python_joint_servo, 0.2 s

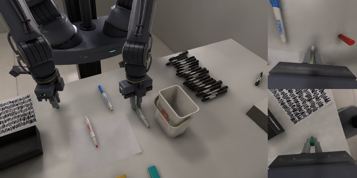R joints 2 30 -7 115 -29 36 -52, 409 -258 31, 0 0 -100, -92 38 0, 13. L joints -27 56 -6 87 -28 39 44, 533 11 15, 18 0 -98, 0 100 0, 13. Torso joints 430. Camera 885 -222 556, -58 36 -73, 45 89 7
right.servo_j([0.036, 0.517, -0.114, 2.000, -0.501, 0.637, -0.903])
right.gripper.move(0.013)
left.servo_j([-0.467, 0.980, -0.109, 1.521, -0.491, 0.672, 0.770])
left.gripper.move(0.013)
torso.move(0.430)

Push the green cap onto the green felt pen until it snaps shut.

right.servo_j([0.034, 0.497, -0.109, 1.999, -0.495, 0.657, -0.908])
right.gripper.move(0.000)
left.servo_j([-0.471, 0.965, -0.106, 1.522, -0.488, 0.687, 0.767])
left.gripper.move(0.000)
